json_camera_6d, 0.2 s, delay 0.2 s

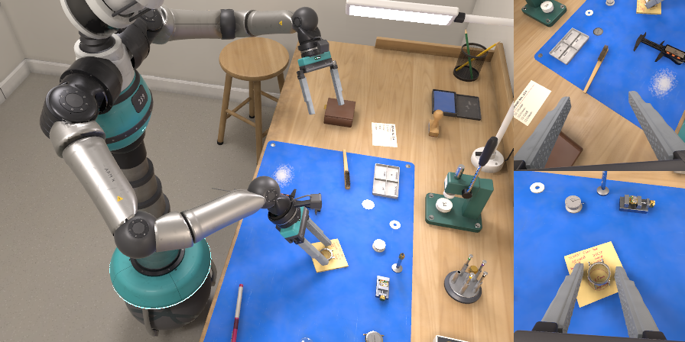R 158 187 1104, 63 62 47, -23 72 -66, 43. L 187 -178 1277, 27 94 19, -91 32 -27, 80. Camera 967, -1 -67 -74
{"right": {"position": [0.158, 0.187, 1.104], "rotation": [0.745, -0.305, -0.593, -0.226, 0.721, -0.655], "gripper": 0.043}, "left": {"position": [0.187, -0.178, 1.277], "rotation": [0.318, 0.102, -0.943, -0.909, 0.316, -0.272], "gripper": 0.080}}

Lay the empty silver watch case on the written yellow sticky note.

{"right": {"position": [0.158, 0.180, 1.096], "rotation": [0.745, -0.306, -0.593, -0.226, 0.721, -0.655], "gripper": 0.080}, "left": {"position": [0.187, -0.178, 1.277], "rotation": [0.318, 0.102, -0.943, -0.909, 0.316, -0.273], "gripper": 0.080}}
